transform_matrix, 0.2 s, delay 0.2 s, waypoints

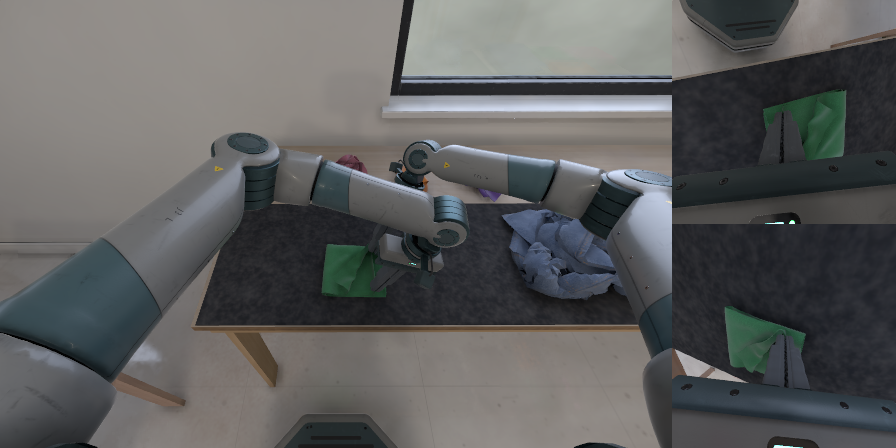R 572 -103 37, -26 34 -90, -3 -94 -34, 2. L 462 -100 31, 5 34 -94, 3 94 34, 2. Base. Head 0 49. Camera 135 -2 631, 66 0 -76, 0 -100 0
right matrix: 0.965 -0.032 -0.259 0.572 0.060 -0.938 0.340 -0.103 -0.254 -0.344 -0.904 0.037; gripper: 0.002
left matrix: -0.998 0.032 0.046 0.462 0.046 0.939 0.342 -0.100 -0.032 0.343 -0.939 0.031; gripper: 0.002
base: 0.000 0.000 0.000
head: 0.000 0.851

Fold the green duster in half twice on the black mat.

right matrix: 0.964 -0.035 -0.262 0.572 0.056 -0.941 0.335 -0.101 -0.258 -0.338 -0.905 0.037; gripper: 0.000
left matrix: -0.998 0.032 0.045 0.462 0.046 0.938 0.343 -0.099 -0.031 0.344 -0.938 0.031; gripper: 0.003
